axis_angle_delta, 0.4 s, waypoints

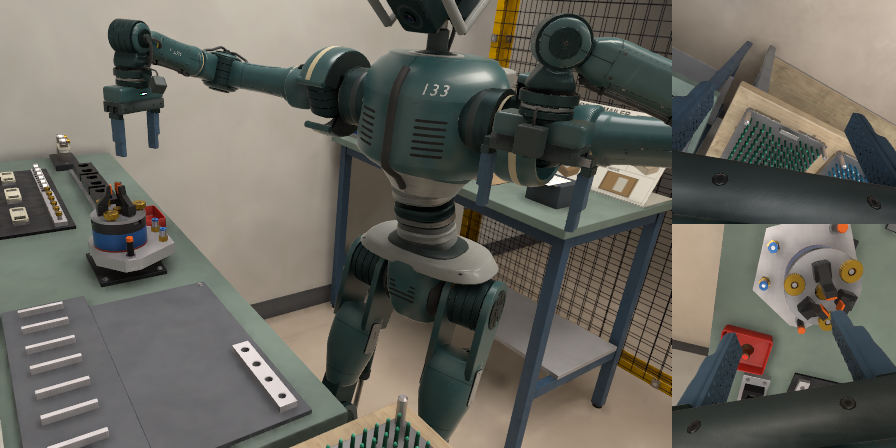R 362 -461 243, 1 0 -100, 97 23 1, 75. L 253 291 302, 0 0 -100, 0 100 0, 110. Base. Camera 934 519 536, -72 -58 -38, -64 76 6

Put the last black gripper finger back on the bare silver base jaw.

right position: -6.1 -2.5 1.7; rotation: 0.21 0.96 -0.19 0.3; gripper: 9.0
left position: 0.0 0.0 0.0
base: 0.0 0.0 0.0
